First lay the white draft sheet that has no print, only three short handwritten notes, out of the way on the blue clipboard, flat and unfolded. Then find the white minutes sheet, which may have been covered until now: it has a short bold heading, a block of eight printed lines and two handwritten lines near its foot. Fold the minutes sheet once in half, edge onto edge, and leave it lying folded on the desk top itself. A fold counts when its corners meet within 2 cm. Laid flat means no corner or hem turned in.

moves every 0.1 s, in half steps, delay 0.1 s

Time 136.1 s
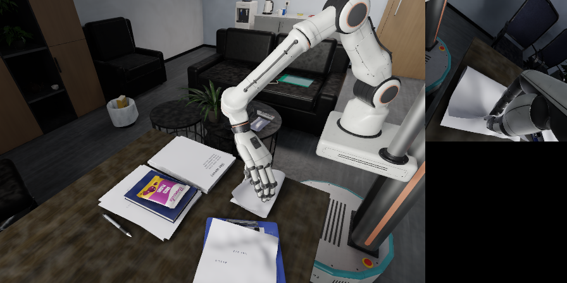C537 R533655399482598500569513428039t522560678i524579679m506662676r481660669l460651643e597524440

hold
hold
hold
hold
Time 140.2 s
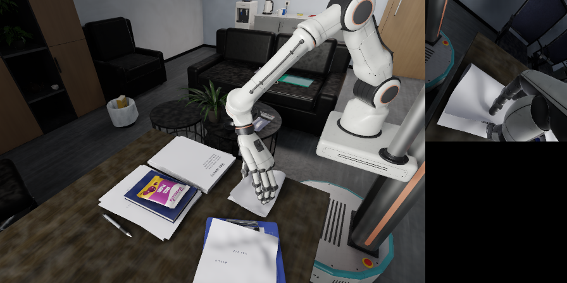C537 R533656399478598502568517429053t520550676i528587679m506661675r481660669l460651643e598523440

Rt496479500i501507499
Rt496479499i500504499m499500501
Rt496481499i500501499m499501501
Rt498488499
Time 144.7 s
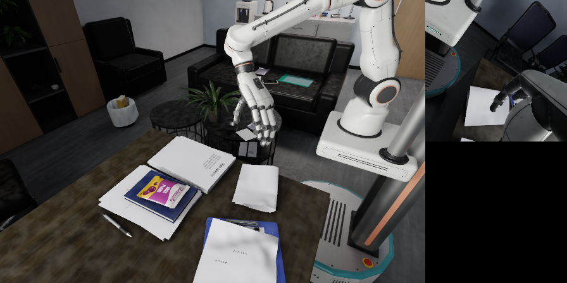C537 R531612427478598501569516429095t513512676i530595678m506662676r481660669l460651643e616510453

hold
R500500502
hold
Ri500509500m500489502r501490504
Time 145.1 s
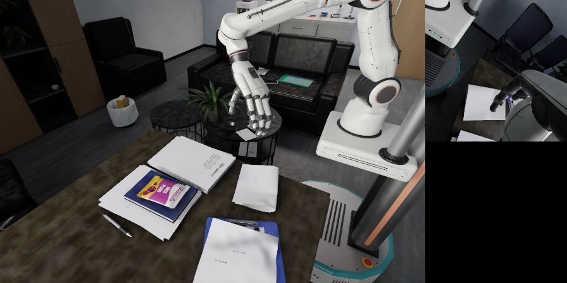C537 R528607429478598502568516429095t513512676i530595678m506662676r481660669l460651643e615511453

Ri499515502
Ri499515502m500491501
Ri500515501m500496500
Ri500515500
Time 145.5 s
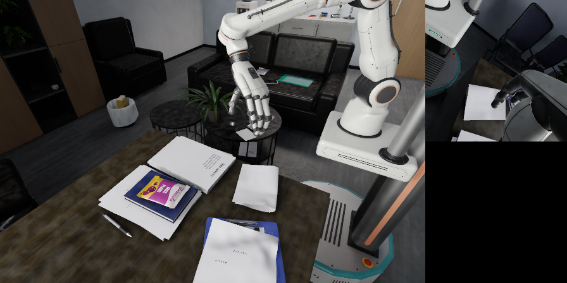C537 R528607429478598502568517429097t513512676i529609680m506651678r482651673l460651643e615511453

Ri500514500
Ri500509500
Ri500506500
Ri500506500
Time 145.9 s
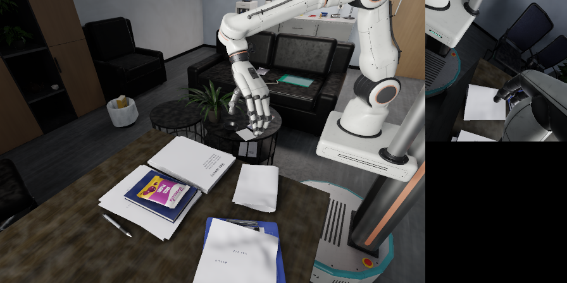C537 R528607429478598502568517429104t513512676i529626680m506649678r482650673l460651643e615511453

hold
Ri500505500
Ri500505500
Ri500505499
R505504497500496500500i501506499
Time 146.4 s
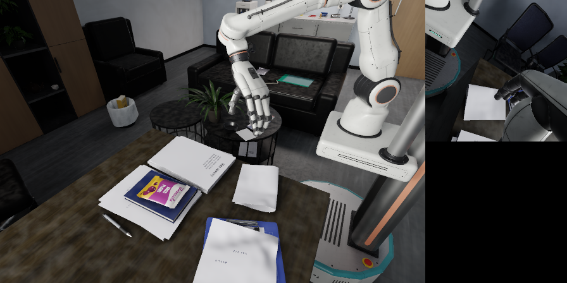C537 R528607429478598502568517429108t513512676i529635680m506649678r482650673l460651643e615511453

R515532485505486497500i501506499
R524560470511474494500i500503500
R529574461513470493500i500504499
R529572463513468493500i500506498
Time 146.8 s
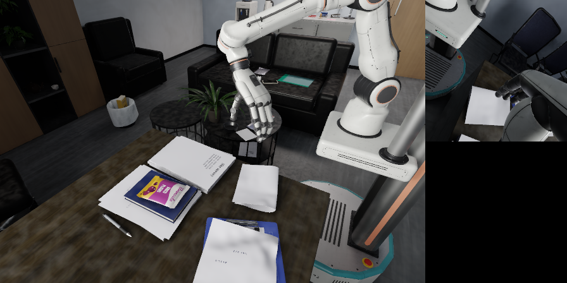C537 R530614425481598504576517437112t513512676i530642679m506649678r482650673l460651643e612512451

R530570465513470493500i500507498
R531572463511470494500i500503499
R531572463511470494500i500501500
R528568466511472494500
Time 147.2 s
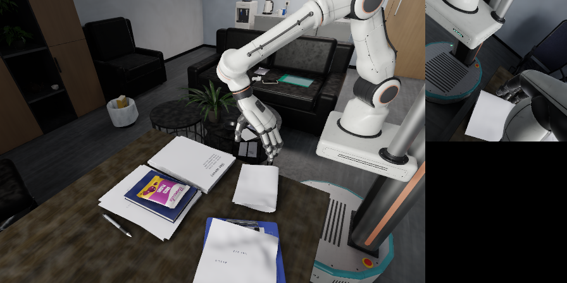C537 R536630417484598509589518458115t513512676i530648677m506649678r482650673l460651643e605517443

R519558476507480496500i500501500
R512544489504490499500
R507536496500496500500
R502534500
